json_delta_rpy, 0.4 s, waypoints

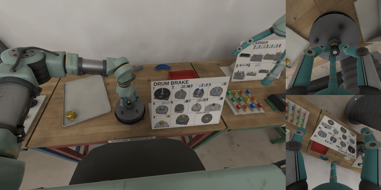R 363 -407 458, 0 0 -100, 0 100 0, 142, tips 0 -82 147, 71 41 147, -71 41 147. L 476 43 145, 0 0 -100, 0 -100 0, 25, tips 0 25 147, 13 -9 146, -17 -12 146. Base. Head -5 52. Camera 101 -9 681, 61 -5 -79, -9 -100 0

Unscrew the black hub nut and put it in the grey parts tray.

{"right": {"position": {"x": -0.1, "y": 0.2, "z": 0.1}, "rotation": {"roll": -0.1, "pitch": 0.0, "yaw": 0.0}}, "left": {"position": {"x": -0.1, "y": 0.1, "z": -0.3}, "grip": 0.22, "thumb": {"thumb_x": 0.0, "thumb_y": -1.0, "thumb_z": 0.0}, "index": {"index_x": 6.5, "index_y": -2.4, "index_z": 0.9}, "middle": {"middle_x": -3.3, "middle_y": -0.2, "middle_z": 0.5}}, "base": {"forward": -0.1, "left": 0.0, "turn_left": 0.0}}
